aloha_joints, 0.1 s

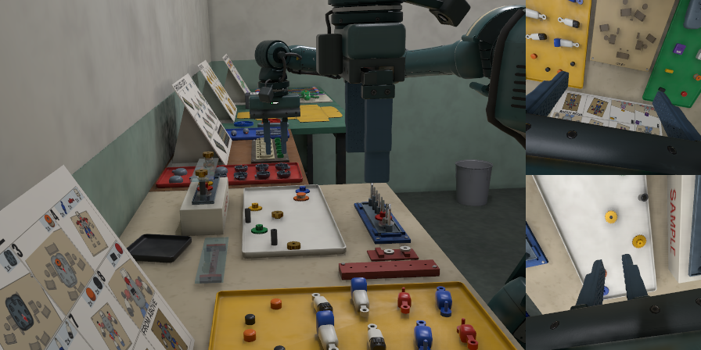R joints 77 54 -70 86 -98 99 -61, 508 -337 157, -1 0 -100, 100 3 -1, 24. L joints -25 124 31 97 121 -88 23, 426 375 305, 0 0 -100, 0 100 0, 110. Torso joints 382. Base. Camera 514 904 429, 2 -97 -26, -100 -1 -4
[-0.436, 2.171, 0.543, 1.702, 2.107, -1.528, 0.409, 1.00, 1.349, 0.948, -1.220, 1.508, -1.704, 1.736, -1.069, 0.21, 0.382, 0.000, 0.000, 0.000]

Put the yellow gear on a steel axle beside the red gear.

[-0.436, 2.171, 0.543, 1.702, 2.107, -1.528, 0.410, 1.00, 1.376, 0.879, -1.229, 1.330, -1.739, 1.726, -1.179, 0.21, 0.382, 0.000, 0.000, 0.000]
